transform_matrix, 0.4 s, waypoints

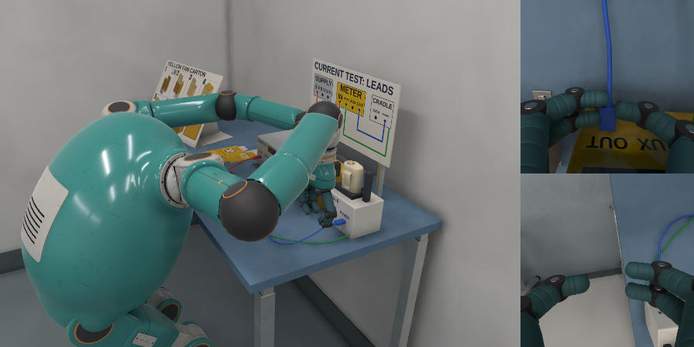R 281 -417 151, 0 0 -100, 30 95 0, 33, tips 0 -26 129, 12 25 130, -12 25 130. L 465 -178 33, 0 0 -100, 16 99 0, 8, tips 0 15 128, 12 -7 129, -12 -13 130. Base. Camera -331 -1010 668, 55 72 -43, 80 -60 1
right matrix: -0.953 0.302 0.000 0.281 0.302 0.953 0.001 -0.417 0.001 0.001 -1.000 0.151; gripper: 0.033; thumb: 0.000 -0.026 0.129; index: 0.012 0.025 0.130; middle: -0.012 0.025 0.130
left matrix: -0.986 0.164 0.000 0.465 0.164 0.986 -0.001 -0.178 -0.001 -0.001 -1.000 0.033; gripper: 0.008; thumb: 0.000 0.015 0.128; index: 0.012 -0.007 0.129; middle: -0.012 -0.013 0.130
base: 0.000 0.000 0.000

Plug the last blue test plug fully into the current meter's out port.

right gripper: 0.034; thumb: 0.000 -0.026 0.130; index: 0.012 0.025 0.131; middle: -0.012 0.025 0.131
left matrix: -0.986 0.164 0.001 0.466 0.164 0.986 -0.001 -0.179 -0.001 0.000 -1.000 0.034; gripper: 0.000; thumb: 0.000 -0.004 0.115; index: 0.012 0.008 0.120; middle: -0.012 0.005 0.120
